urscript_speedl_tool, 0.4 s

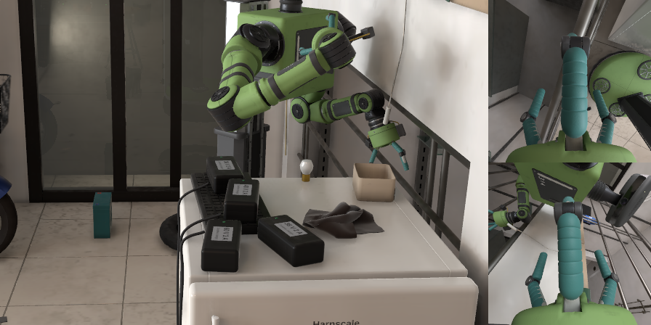R 206 306 1941, -3 7 100, -79 -61 2, 102. L 480 736 2229, 37 88 -30, -63 0 -78, 102. Camera 1513, 1 31 95, 100 -3 0

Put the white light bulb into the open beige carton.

speedl(in_tool([0.153, -0.130, 0.098, 0.36, 1.00, -0.50]), a=5) # right
rq_move(0) # right
speedl(in_tool([0.000, 0.000, 0.000, 0.00, 0.00, 0.00]), a=5) # left
rq_move(0) # left
